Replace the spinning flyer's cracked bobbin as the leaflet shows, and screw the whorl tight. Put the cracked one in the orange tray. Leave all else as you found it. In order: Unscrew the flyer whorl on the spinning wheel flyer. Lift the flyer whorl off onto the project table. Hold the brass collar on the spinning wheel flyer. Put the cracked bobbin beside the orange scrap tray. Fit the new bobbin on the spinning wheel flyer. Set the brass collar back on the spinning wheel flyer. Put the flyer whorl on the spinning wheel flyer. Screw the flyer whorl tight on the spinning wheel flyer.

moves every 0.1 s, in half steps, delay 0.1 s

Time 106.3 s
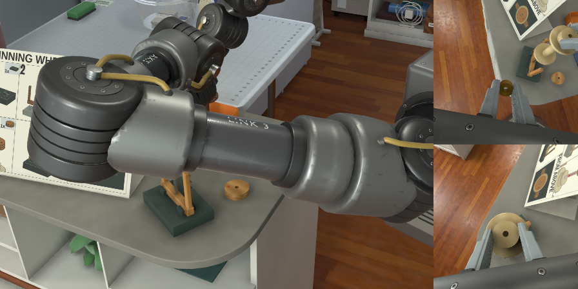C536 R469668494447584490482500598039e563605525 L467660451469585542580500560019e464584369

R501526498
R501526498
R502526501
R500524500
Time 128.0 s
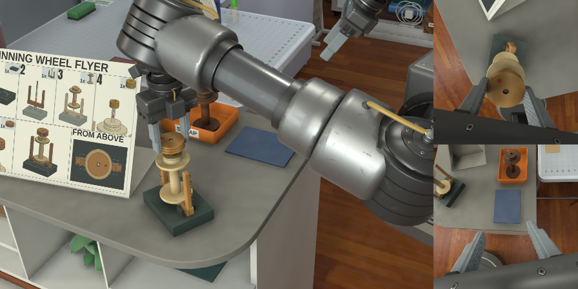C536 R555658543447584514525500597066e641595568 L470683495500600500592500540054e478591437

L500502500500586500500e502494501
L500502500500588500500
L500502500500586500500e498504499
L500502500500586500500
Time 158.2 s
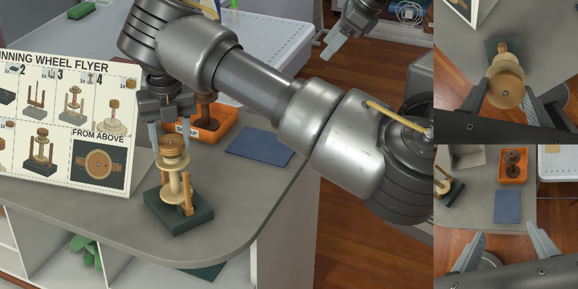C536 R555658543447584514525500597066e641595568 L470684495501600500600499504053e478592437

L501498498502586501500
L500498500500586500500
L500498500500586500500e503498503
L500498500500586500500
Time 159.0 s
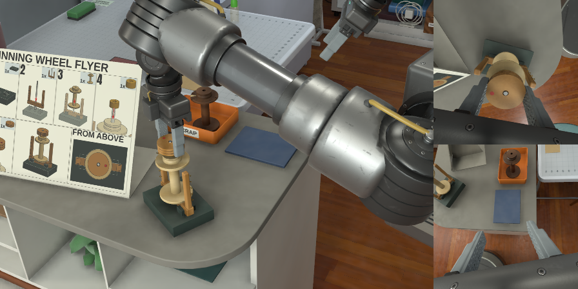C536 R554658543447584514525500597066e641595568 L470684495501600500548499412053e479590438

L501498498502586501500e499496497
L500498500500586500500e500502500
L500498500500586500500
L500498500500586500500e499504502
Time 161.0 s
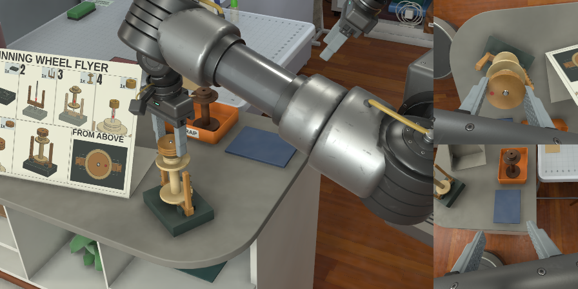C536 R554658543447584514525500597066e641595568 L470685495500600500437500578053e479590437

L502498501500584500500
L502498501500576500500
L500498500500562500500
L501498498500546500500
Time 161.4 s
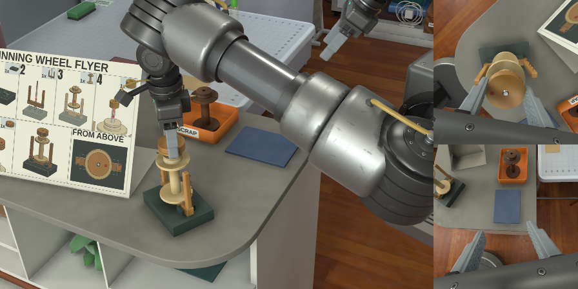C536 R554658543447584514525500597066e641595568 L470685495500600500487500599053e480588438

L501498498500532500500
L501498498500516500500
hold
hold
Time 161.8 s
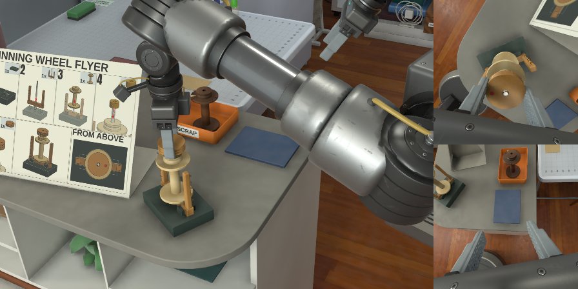C536 R554658543447584514525500597066e641595568 L470685495500600500506500600053e481587438

L500498500500500500515
hold
hold
hold
hold
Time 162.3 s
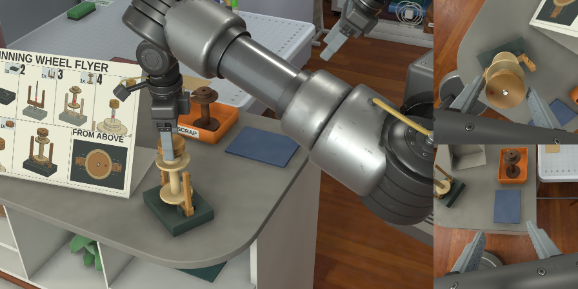C536 R555658543447584514525500597066e641595568 L470684495500600500506500600068e481587438

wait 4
L501502498
hold
hold
hold
L500498500500488500500
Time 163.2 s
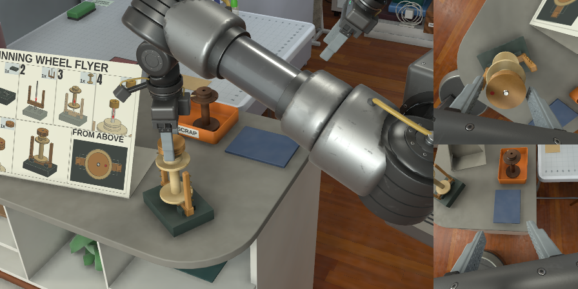C536 R555658543447584514525500597066e641595568 L470685495500600500506500600068e481587438

L500500500500474500500
L500500500500454500500
L500500500500434500500
L500500500500414500500
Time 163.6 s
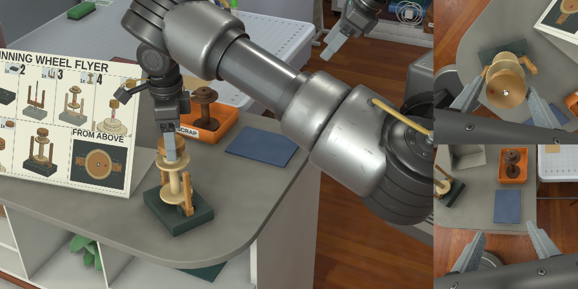C536 R555658543447584514525500597066e641595568 L470685495500600500483500599068e479589438

L500500500500400500500
L500500500500392500500
L501500498500390500500
L500500500500390500500
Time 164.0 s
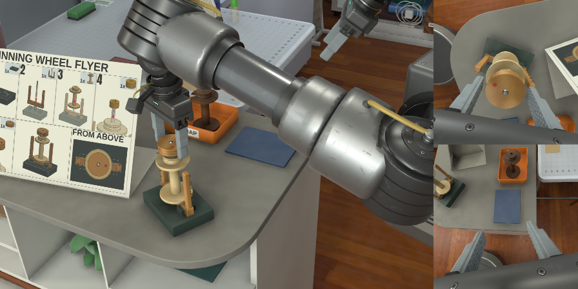C536 R555658543447584514525500597066e641595568 L470685495500600500424500565068e477594437

L500500500500392500500
L500500500500390500500e496510498
L500500500500390500500
L500500500500392500500e500500500
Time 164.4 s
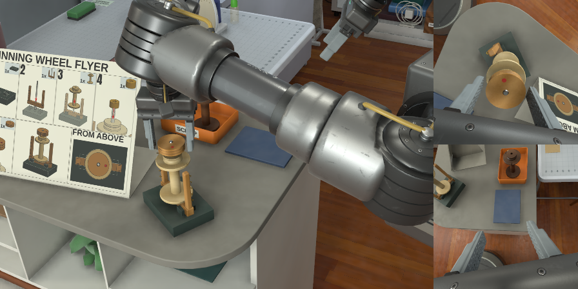C536 R554658543447584514525500597066e641595568 L470685494500600500400500495068e476597436

L501500498500390500500
L500498500500392500500e502494501
L500500500500392500500e503496503
L500500500500404500500e505492504
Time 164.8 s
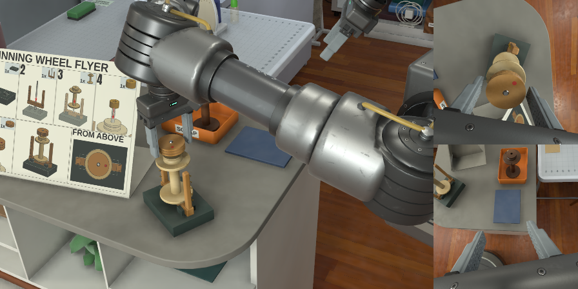C536 R555658543447584514525500597066e641595568 L471685494500600500424500435068e476597436

L500500500500418500500
L500498500500442500500
L501500498500460500500
L500500500500480500500
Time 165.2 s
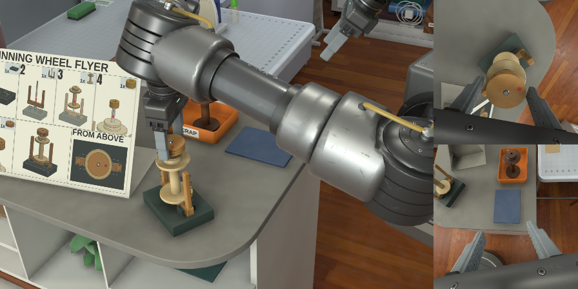C536 R555658543447584514525500597066e641595568 L471685495500600500471500404068e476597436

hold
hold
L501500498500500500500
hold
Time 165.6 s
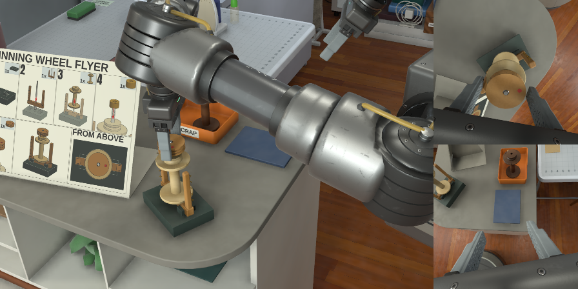C536 R555658543447584514525500597066e641595568 L471685495500600500480500402068e476598436

hold
L500500500500500500460
L500500500500500500460
L500500500500500500460
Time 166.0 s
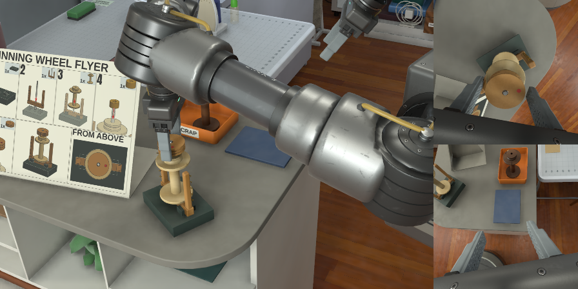C536 R555658543447584514525500597066e641595568 L471685494500600500480500402068e476598436

L500500500500500500460
L500500500500500500490
L500500500500500500490
L500500500500500500490
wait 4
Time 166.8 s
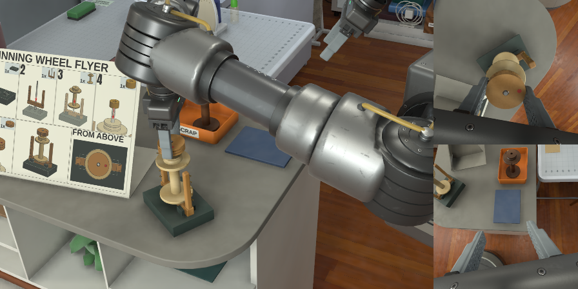C536 R555658543447584514525500597066e641595568 L471685495500600500480500402054e476598436

L500500500500504500500
L500500500500510500500
L500500500500518500500
L500500500500526500500
L500498500500534500500
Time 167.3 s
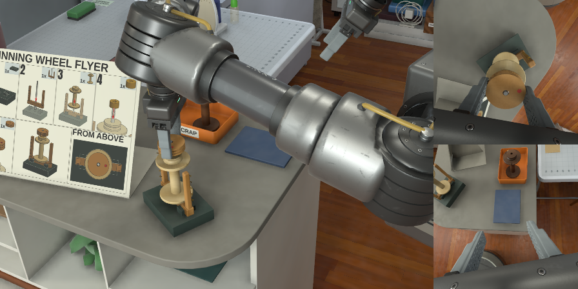C536 R555658543447584514525500597066e641595568 L471685495500600500472500404054e476597436

L500498500500540500500
L500498500500540500500
L500498500500542500500
L500500500500542500500
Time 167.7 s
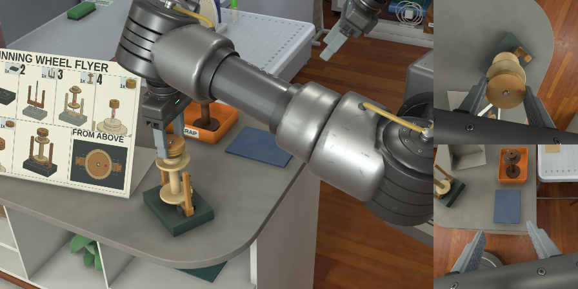C536 R555658543447584514525500597066e641595568 L470685495500600500448500415054e476596436

L500500500500542500500e507482503
L501500498500540500500
L500500500500542500500
L500500500500542500500
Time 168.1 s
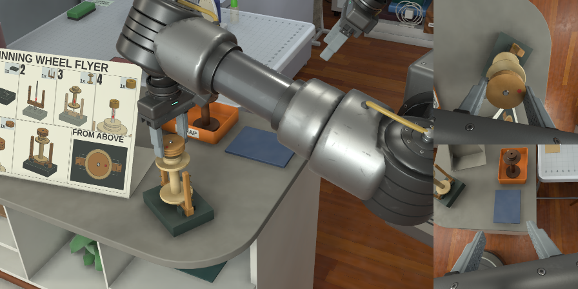C536 R555658543447584514525500597066e641595568 L470685494500600500428500431054e477593437

L500498500500542500500
L500500500500542500500
L500500500500540500500
L500500500500536500500
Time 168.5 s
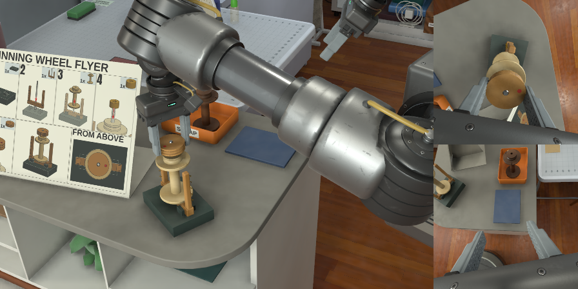C536 R555658543447584514525500597066e641595568 L470685495500600500411500455054e478592437

L500500500500530500500
L500500500500522500500
L500500500500516500500
hold
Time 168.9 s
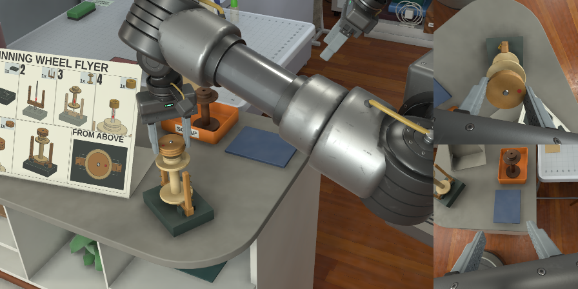C536 R555658543447584514525500597066e641595568 L470685495500600500403500474054e479590437

hold
hold
L500498500500508500500
L500498500500514500500e498504499
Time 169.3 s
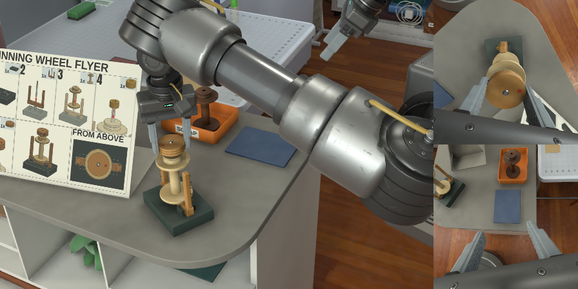C536 R555658543447584514525500597066e641595568 L470685495500600500402500478054e479590438

L500498500500518500500
L500498500500516500500
Le498504499
L500500500500506500500
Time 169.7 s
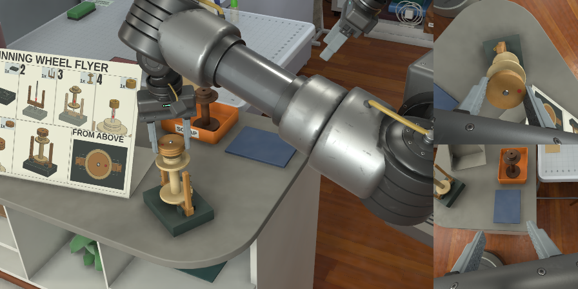C536 R555658543447584514525500597066e641595568 L470685495500600500401500489054e479591437

L500500500500502500500
hold
hold
L500498500500508500500
L500498500500514500500
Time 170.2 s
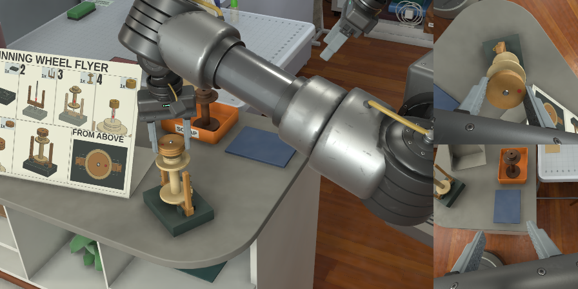C536 R555658543447584514525500597066e641595568 L470685495500600500401500490054e478591437

L501498498500518500500
L501498498500516500500
L501498498500512500500
hold
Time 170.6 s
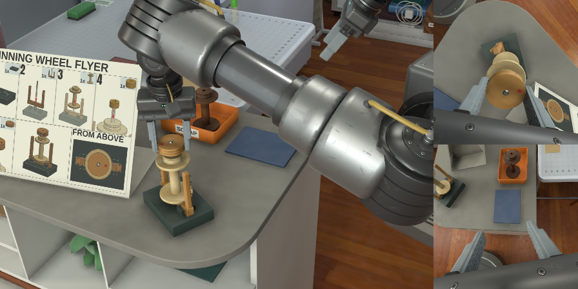C536 R555658543447584514525500597066e641595568 L470685495500600500400500501054e479591437

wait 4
L501496498
hold
hold
L500496500500508500500
L500496500500516500500
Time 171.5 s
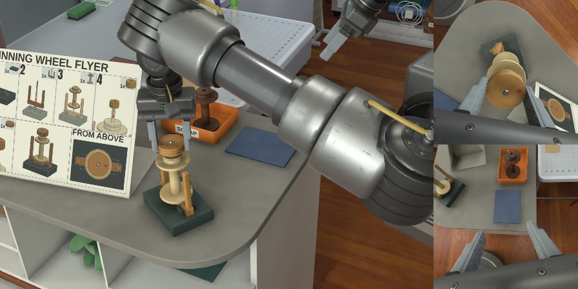C536 R554658543447584514525500597066e641595568 L470685494500600500400500502054e478590437

L500496500500520500500
L502496501499518502500
L503496499499512502500
hold
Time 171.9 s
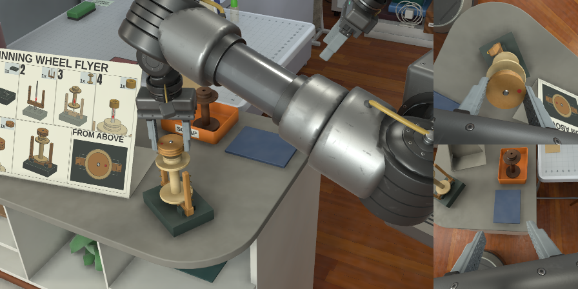C536 R554658543447584514525500597066e641595568 L470685495500600500401500513054e479590438

hold
hold
L500496500500508500500
L500496500500516500500e498502499
L500498500500520500500
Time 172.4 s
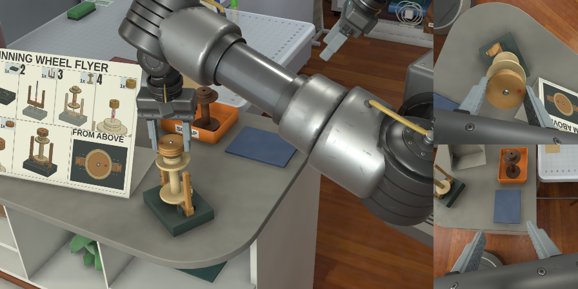C536 R554658543447584514525500597066e641595568 L470685495500600500401500516054e479590437

L500498500500518500500e496506498
L501498498500514500500
hold
L501498498
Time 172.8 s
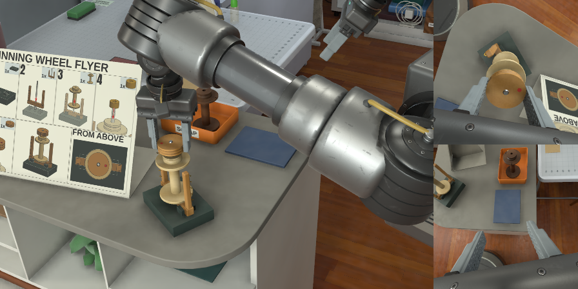C536 R554658543447584514525500597066e641595568 L470685495500600500403500523055e478591437

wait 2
L501498498500510500500
L501498498500514500500
L501498498500516500500
L501498498500514500500
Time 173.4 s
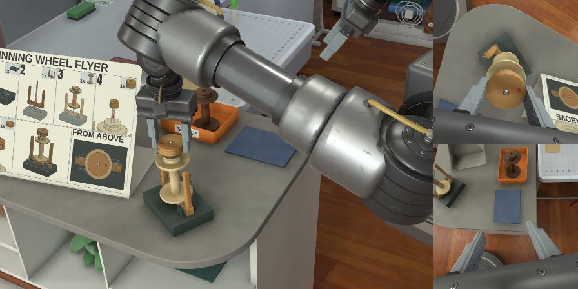C536 R555658543447584514525500597066e641595568 L470685494500600500404500527055e478591437

L502498501500512500500
hold
hold
L500498500
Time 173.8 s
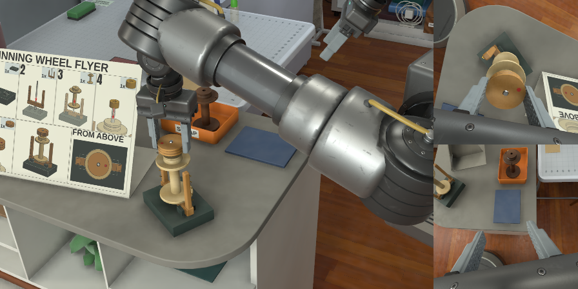C536 R554658543447584514525500597066e641595568 L470685494500600500405500532055e479590437

hold
L500498500500504500540
L500498500500504500540
L502498501500502500540
L502498501500502500540
L501500498500502500540
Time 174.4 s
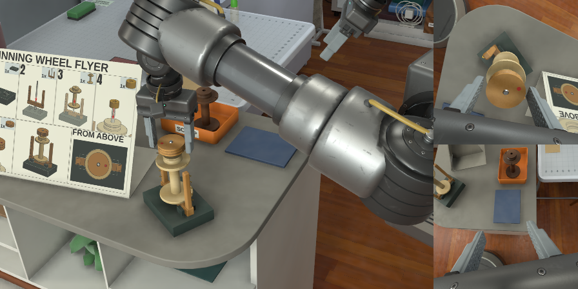C536 R555658543447584514525500597066e641595568 L470684495500600500405500532076e479590437

L499500497500502500527
hold
hold
hold
hold
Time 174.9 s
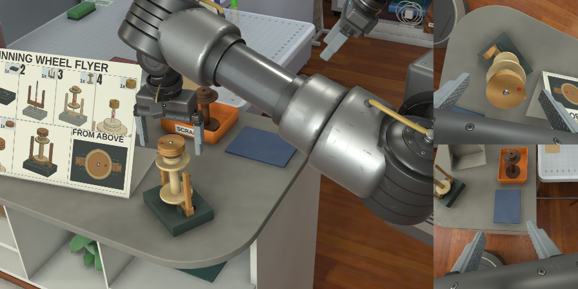C536 R555658543447584514525500597066e641595568 L470684494500600500406500533110e479590437

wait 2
L500500500
hold
L500502500
hold
L500500500
hold
L500496500
L500490500
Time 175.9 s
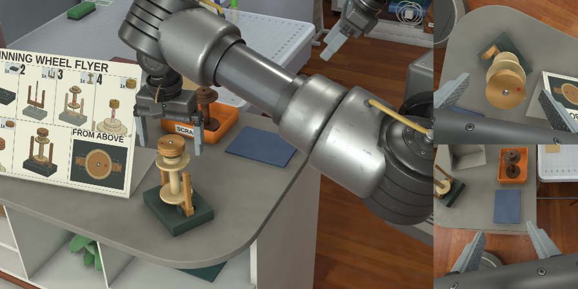C536 R555658543447584514525500597066e641595568 L470685494500600500406500533110e479590437

L500480500
L501468498
L501456498
L501446498
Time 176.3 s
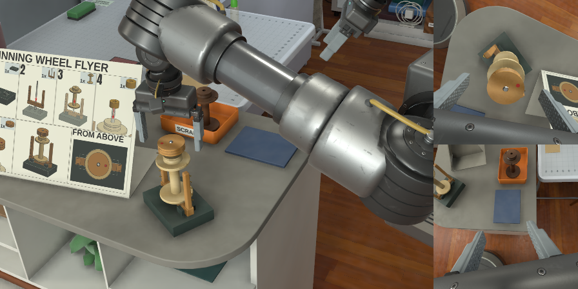C536 R554658543447584514525500597066e641595568 L470680494500600500406500533110e479586436

L500440496
L498442488
L499450473
L499460452
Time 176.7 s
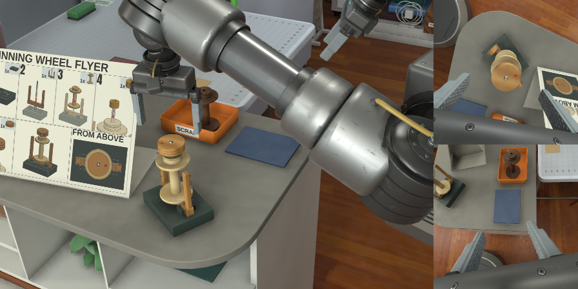C536 R555658543447584514525500597066e641595568 L470670494500600500406500533110e480581434

L499466432
L499470421
L501472418
L500474419
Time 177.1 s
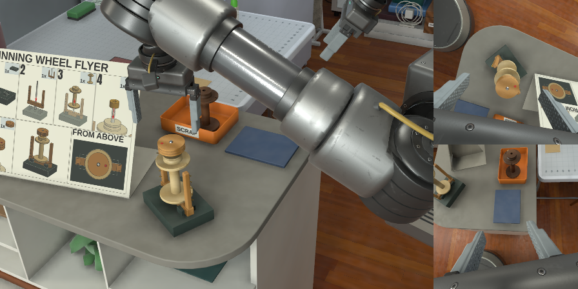C536 R555658543447584514525500597066e641595568 L470663482500600500406500533110e476575422

L498474419
L500474419
L500476424
L499478432
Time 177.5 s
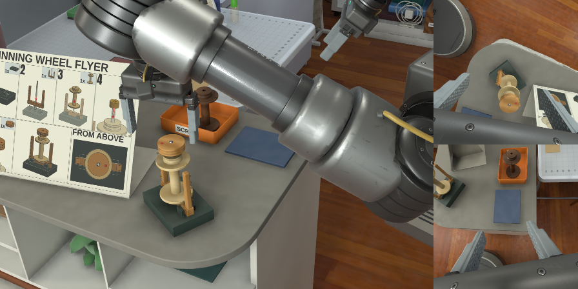C536 R555658543447584514525500597066e641595568 L470657464500600501406500533110e471570402

L499482447
L501486463
L502492479
hold
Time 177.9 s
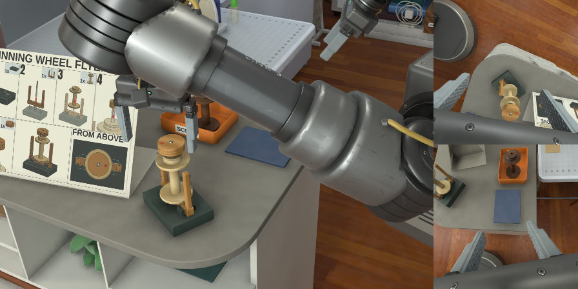C536 R555658543447584514525500597066e641595568 L470654454500600500406500533110e471569393

hold
hold
hold
hold
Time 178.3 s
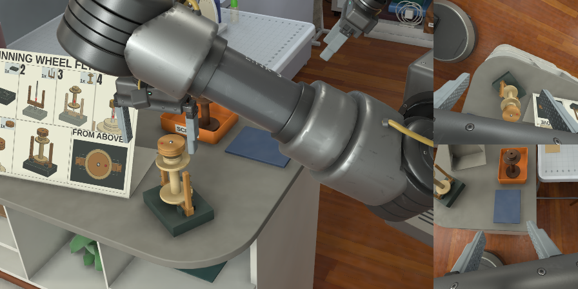C536 R555658543447584514525500597066e641595568 L470654453500600500406500533110e471569393

hold
hold
hold
hold
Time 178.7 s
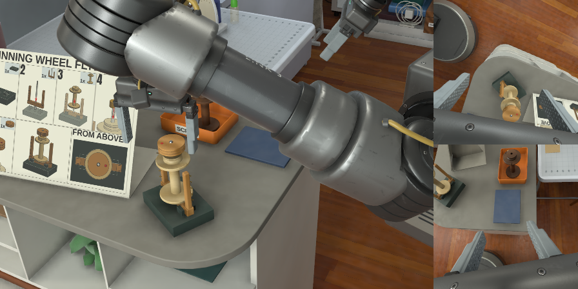C536 R555658543447584514525500597066e641595568 L470654453500600500406500533110e471569393

hold
hold
hold
hold
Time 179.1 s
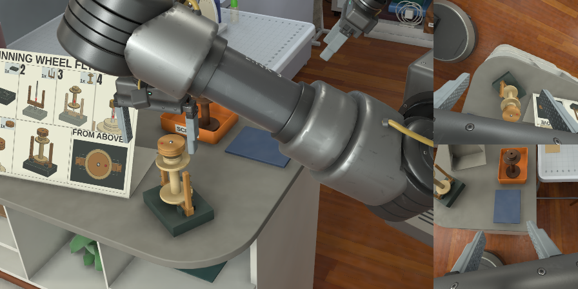C536 R555658543447584514525500597066e641595568 L470654453500600500406500533110e471569393

done
